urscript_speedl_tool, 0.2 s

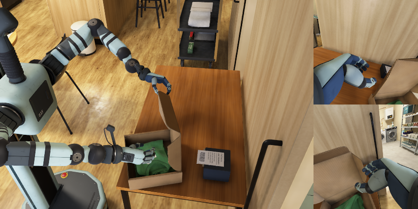R -68 816 709, 46 47 75, 84 3 -54, 35, tips 12 15 104, 18 63 105, 3 63 105, -11 63 102. L 0 822 1048, 29 47 -83, -94 -2 -35, 33, tips 13 -16 105, 17 -63 105, 4 -61 105, -11 -63 102. Base. Camera 1869, -3 65 76, 100 4 0

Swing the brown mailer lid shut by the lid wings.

speedl(in_tool([0.025, 0.039, -0.004, -0.16, -0.13, 0.15]), a=5) # right
rq_move(162) # right
set_thumb([0.000, -0.003, 0.000]) # right
set_index([0.000, -0.005, 0.000]) # right
set_middle([0.000, -0.001, 0.003]) # right
set_ring([0.000, 0.000, 0.000]) # right
speedl(in_tool([0.002, 0.052, -0.037, 0.28, -0.12, -0.19]), a=5) # left
rq_move(160) # left
set_thumb([0.003, -0.015, -0.002]) # left
set_index([0.000, 0.000, 0.000]) # left
set_middle([0.000, 0.000, 0.000]) # left
set_ring([0.000, 0.000, 0.000]) # left
set_base([0.000, 0.000, 0.00])
